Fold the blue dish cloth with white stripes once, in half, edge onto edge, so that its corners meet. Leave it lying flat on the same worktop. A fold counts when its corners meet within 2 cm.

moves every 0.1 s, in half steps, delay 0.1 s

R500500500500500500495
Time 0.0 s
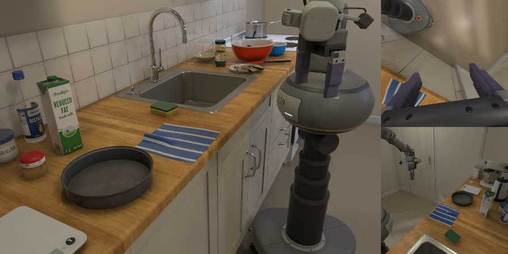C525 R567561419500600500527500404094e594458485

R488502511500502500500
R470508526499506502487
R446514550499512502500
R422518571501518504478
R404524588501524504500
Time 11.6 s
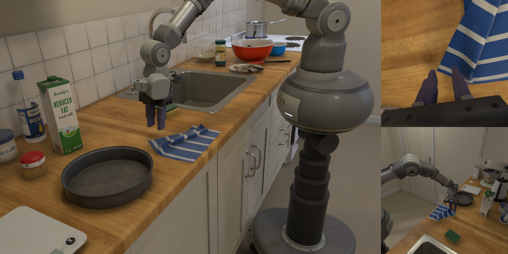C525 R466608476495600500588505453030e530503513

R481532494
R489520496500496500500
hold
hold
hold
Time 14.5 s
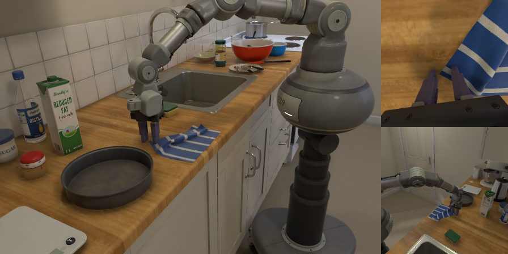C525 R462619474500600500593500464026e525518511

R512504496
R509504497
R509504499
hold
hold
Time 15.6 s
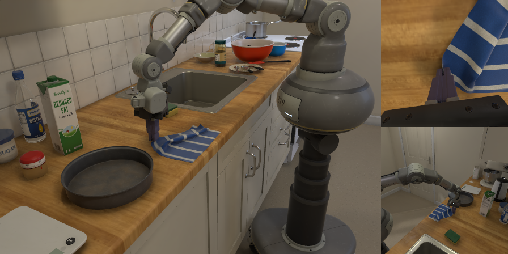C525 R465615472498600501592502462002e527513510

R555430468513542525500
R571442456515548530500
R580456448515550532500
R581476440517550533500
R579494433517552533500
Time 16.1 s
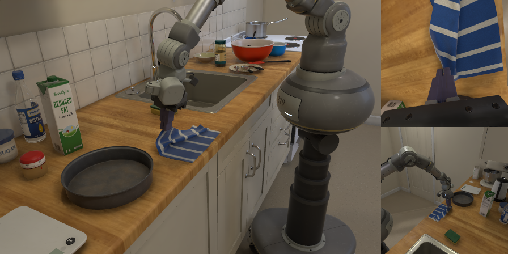C525 R478603464481597513574522437002e539492498

R572514429517552533500
R566528427517550533500
R550538430515546530500
R534540435514540528500
R518538447511532523500
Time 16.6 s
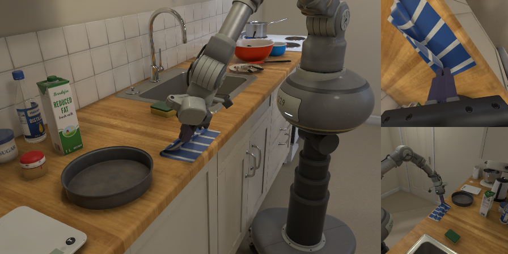C525 R491607450469590532541543420002e555493472

R509532461509524518500
R506520477
hold
R501502496499502502500
hold
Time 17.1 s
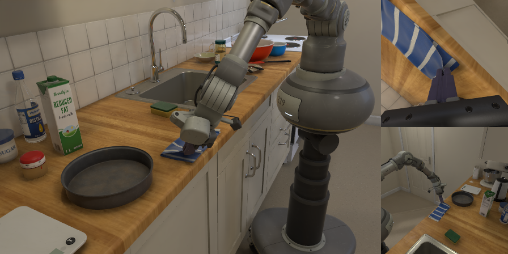C525 R493612444466585541526550418002e560504461

hold
R504510501
R506518500
R506524500
R504520499500500500515
R501512503500500500512
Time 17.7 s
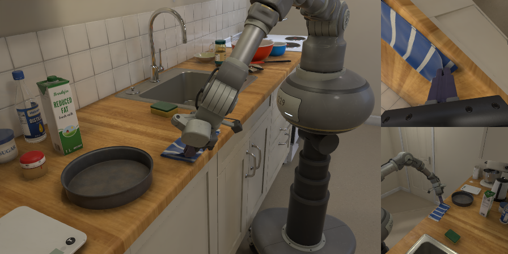C525 R493614444466585541526550417002e560506460

R499504504
R498498506
R497496508
R500494506
R500496506498502499500
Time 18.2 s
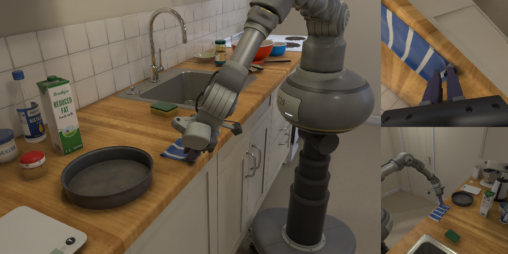C525 R493615444466585541526550417014e559507460

R501498504484502491500
R501502504468504481500
R501506504454504472500
R501508503446504465500
R503508497442504464500
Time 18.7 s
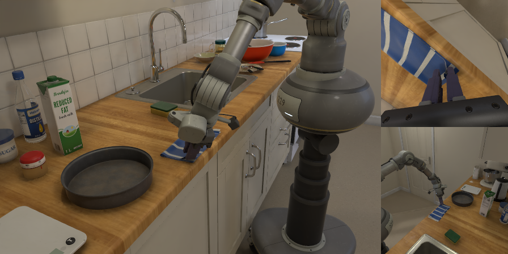C525 R493616446474592530528537411014e555502467

R503506491445504467500
R506504481461504477500
R507502471
R513502462489500494500e489512509
R513504462
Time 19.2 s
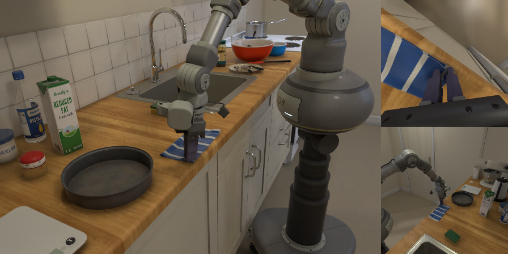C525 R494617443493600500529502404014e542499485

R509508472
R506510483
R503508491500500500500
hold
hold
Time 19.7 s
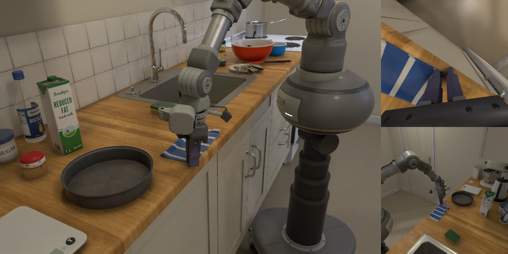C525 R496618438493600498529500404014e542501483

hold
hold
R502484501
R506464500500498500526
R517436506501490498500
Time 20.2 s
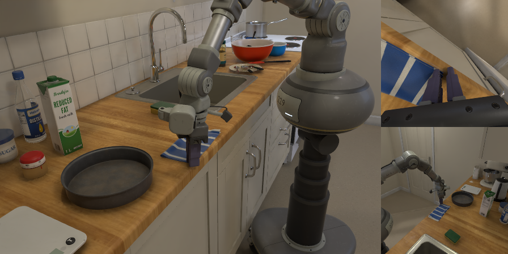C525 R496618438494600498529500404014e542501483

R535418514501482496540
R560408524502474494540
R583408529502470494540
R603416534504468493540
R612428537504466493540
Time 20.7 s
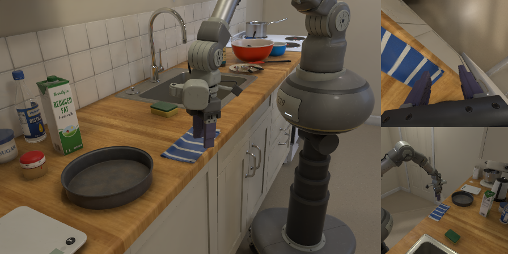C525 R506601441496600498543500410054e547487489

R604444534504470493500
R589458529503474492500
R558476521
R532488511
hold
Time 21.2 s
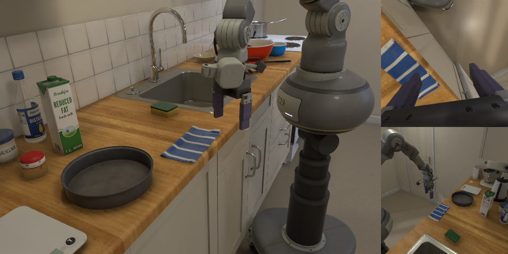C525 R524591447499600499559499419094e557472496

hold
hold
hold
hold
hold
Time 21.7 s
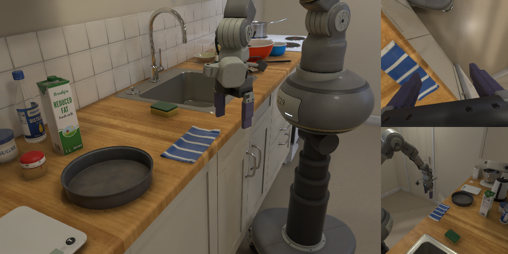C525 R525591447500600499559499419094e558471496

hold
hold
hold
hold
hold
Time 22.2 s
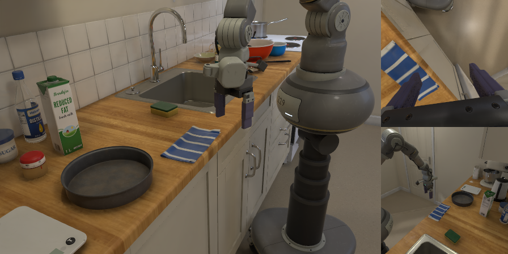C525 R525591447501600499559499419094e558471496

done
